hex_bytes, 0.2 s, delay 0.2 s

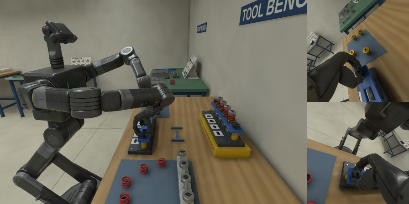R -65 415 694, 0 100 0, -91 0 42, 24, tips 15 27 124, 24 65 124, 6 66 124, -10 42 57, -22 42 51. L -41 415 1017, 0 100 0, -5 0 -100, 24, tips 15 -27 124, 23 -66 125, 7 -66 124, -10 -42 57, -22 -42 51. Base. Camera 1359, -1 35 94, 100 4 0

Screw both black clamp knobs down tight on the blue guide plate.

7FE7FF80C807806C40E968008008008008008008008008008008008008008008008008008007F3802C09E77800800800800800800800800800800800800800800800800800800
